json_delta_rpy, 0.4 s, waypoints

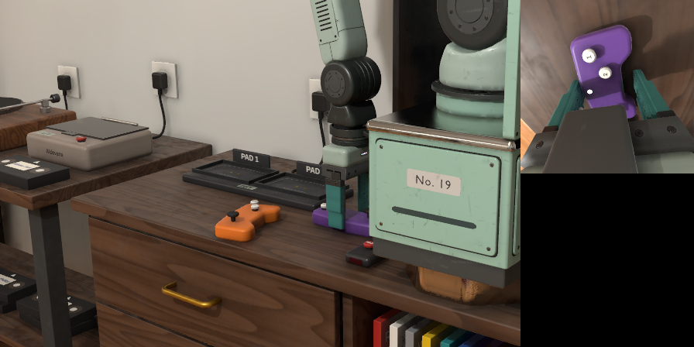R 264 -67 24, 0 0 -100, -1 -100 0, 70. Camera -545 1039 487, 65 -71 -27, -74 -67 -4

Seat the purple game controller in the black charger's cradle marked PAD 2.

{"arm": {"position": {"x": 8.8, "y": -3.1, "z": 46.3}, "grip": 0.64}}
